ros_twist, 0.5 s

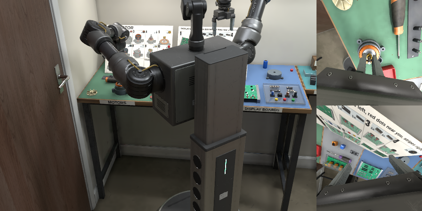R 441 -454 283, 0 0 -100, 0 -100 0, 110. L 593 131 78, 0 0 -100, 37 -93 0, 16. Base. Camera -1075 785 962, 76 -40 -51, -49 -87 -4

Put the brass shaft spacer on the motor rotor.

right_twist: {linear: {x: 0.000, y: 0.000, z: 0.000}, angular: {x: 0.00, y: 0.00, z: 0.00}}
right_gripper: {position: 0.110}
left_twist: {linear: {x: 0.000, y: 0.000, z: -0.009}, angular: {x: 0.00, y: 0.00, z: 0.00}}
left_gripper: {position: 0.011}
cmd_vel: {linear: {x: 0.000, y: 0.000}, angular: {z: 0.000}}
